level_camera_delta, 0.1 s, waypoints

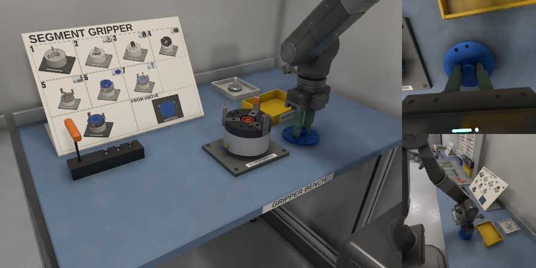R 275 433 759, 0 100 0, 84 0 54, 27. Base. Camera 459, 1 51 86, 100 -1 0

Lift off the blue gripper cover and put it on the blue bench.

R500503499500500500473 B500500500
